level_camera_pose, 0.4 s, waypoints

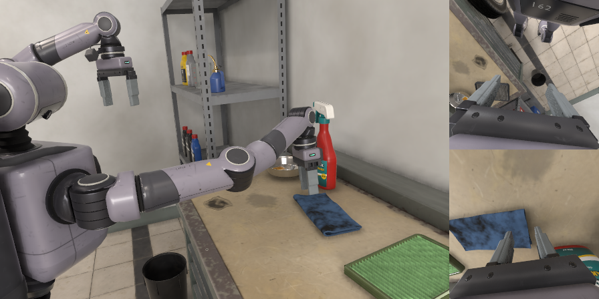R 223 383 824, 8 99 -13, -14 14 98, 44. L -312 96 887, 0 100 0, -89 0 45, 94. Camera 421, -2 29 96, 100 8 0
R556596456508599487486514598044 L422524472500600500411500545094

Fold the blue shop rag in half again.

R556601456507599487488514598044
